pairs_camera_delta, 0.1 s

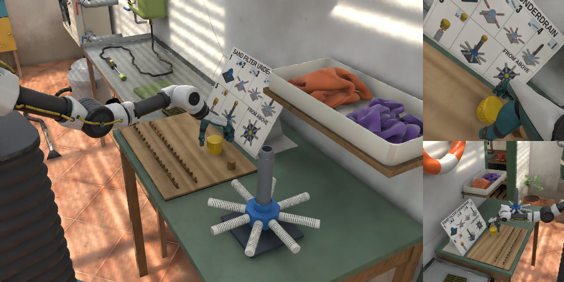R 10 -5 1475, 0 85 52, 89 -24 38, 82, tips 15 -2 124, 21 95 125, 4 95 126, -13 96 122, -28 96 107. Base. Camera 832, -1 -85 -53

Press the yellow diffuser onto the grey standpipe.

position x=+0 y=+1 z=+1 rotation rx=+0.0 ry=+0.0 rz=-0.1 grip=-1 thumb thumb_x=+0 thumb_y=+0 thumb_z=+0 index index_x=+0 index_y=+0 index_z=+0 middle middle_x=+0 middle_y=+0 middle_z=+0 ring ring_x=+0 ring_y=+0 ring_z=+0 little little_x=+0 little_y=+0 little_z=+0 | base forward=+0 left=+0 turn_left=+0.0
